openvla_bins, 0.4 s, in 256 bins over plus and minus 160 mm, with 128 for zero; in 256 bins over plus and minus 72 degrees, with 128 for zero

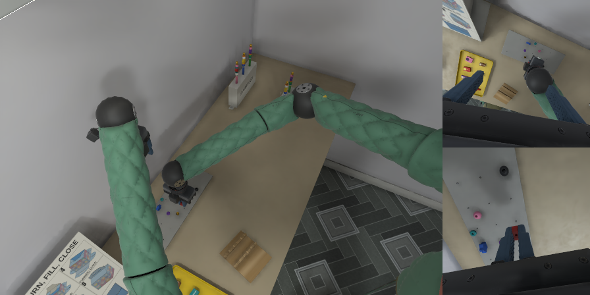R -149 212 1168, 2 60 80, 89 36 -29, 9. L -230 55 844, 2 60 80, 33 -76 56, 110. Base. Camera 1123, -2 -60 -80

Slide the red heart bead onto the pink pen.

130 125 129 128 128 128 18 128 128 128 128 128 128 255 128 128 128
